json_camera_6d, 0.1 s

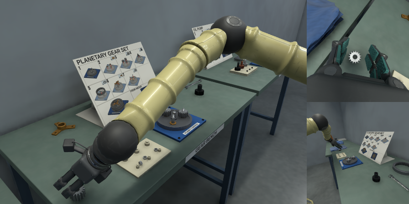R -218 210 641, -61 55 57, 40 -41 82, 58. Base. Camera 530, 0 -90 -44
{"arm": {"position": [-0.218, 0.210, 0.641], "rotation": [-0.681, -0.731, -0.029, 0.401, -0.405, 0.822], "gripper": 0.058}, "base": [0.000, 0.000, 0.000]}

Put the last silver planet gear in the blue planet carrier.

{"arm": {"position": [-0.217, 0.223, 0.646], "rotation": [-0.681, -0.731, -0.029, 0.400, -0.406, 0.821], "gripper": 0.058}, "base": [0.000, 0.000, 0.000]}
